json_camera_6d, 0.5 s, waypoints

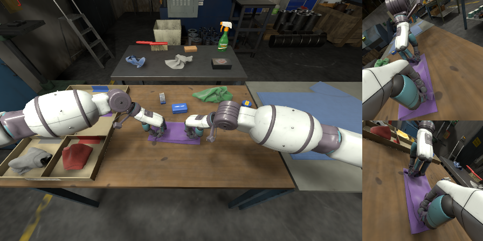R 62 78 692, 0 64 77, -76 -50 41, 0, tips 23 57 149, 31 67 153, 5 68 153. L -127 69 698, 0 64 77, -100 7 -6, 0, tips 22 -52 151, 30 -71 154, 6 -66 153. Base. Head 0 50. Camera 1411, 0 -64 -77
{"right": {"position": [0.062, 0.078, 0.692], "rotation": [-0.646, 0.587, -0.487, -0.763, -0.500, 0.409], "gripper": 0.000, "thumb": [0.023, 0.057, 0.149], "index": [0.031, 0.067, 0.153], "middle": [0.005, 0.068, 0.153]}, "left": {"position": [-0.127, 0.069, 0.698], "rotation": [0.096, 0.767, -0.635, -0.995, 0.074, -0.061], "gripper": 0.000, "thumb": [0.022, -0.052, 0.151], "index": [0.030, -0.071, 0.154], "middle": [0.006, -0.066, 0.153]}, "base": [0.000, 0.000, 0.000], "head": [0.001, 0.879]}

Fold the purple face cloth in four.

{"right": {"position": [0.065, 0.081, 0.692], "rotation": [-0.646, 0.588, -0.487, -0.764, -0.499, 0.410], "gripper": 0.000, "thumb": [0.023, 0.062, 0.147], "index": [0.029, 0.060, 0.150], "middle": [0.006, 0.067, 0.152]}, "left": {"position": [-0.130, 0.071, 0.699], "rotation": [0.096, 0.766, -0.636, -0.995, 0.074, -0.061], "gripper": 0.000, "thumb": [0.023, -0.063, 0.146], "index": [0.030, -0.061, 0.150], "middle": [0.006, -0.066, 0.152]}, "base": [0.000, 0.000, 0.000], "head": [-0.001, 0.878]}
